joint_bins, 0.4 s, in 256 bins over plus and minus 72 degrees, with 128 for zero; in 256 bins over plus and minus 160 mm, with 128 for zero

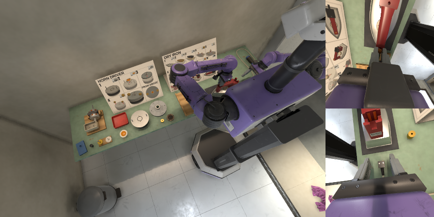R joints 123 101 19 120 92 55 -97, 320 -283 72, 5 61 -79, 100 -7 0, 54. L joints 86 11 77 108 -70 -94 33, 337 -55 145, -1 0 -100, -100 7 1, 12. Torso joints 839. Base. Camera -103 511 1108, 42 -11 -90, -42 -90 -9

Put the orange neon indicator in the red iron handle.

128 128 128 128 128 128 128 147 127 128 127 127 126 129 127 0 128 128 128 128
